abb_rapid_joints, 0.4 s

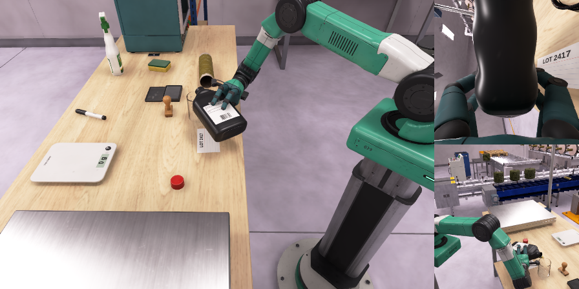R joints 91 71 81 69 94 16, 282 -474 107, 94 33 -11, -4 -21 -98, 50, tips 18 -32 146, 18 33 146, -18 33 146, -18 -32 146. Torso joints 905. Camera 791 68 635, -50 -55 -67, -72 69 -2
MoveAbsJ [91.4,71.3,80.5,68.9,93.8,15.6], vmax, fine, tool0;
g_MoveTo 49.7;
Set_thumb [18.1,-32.5,145.9];
Set_index [18.4,33.2,146.3];
Set_middle [-18.4,33.1,146.4];
Set_ring [-18.4,-32.3,146.0];
Set_torso [905.0];

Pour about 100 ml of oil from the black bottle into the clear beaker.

MoveAbsJ [91.5,71.2,80.7,68.8,93.8,15.9], vmax, fine, tool0;
g_MoveTo 35.2;
Set_thumb [18.2,4.4,130.9];
Set_index [18.4,-17.9,120.3];
Set_middle [-18.4,-18.0,120.4];
Set_ring [-18.4,17.5,121.0];
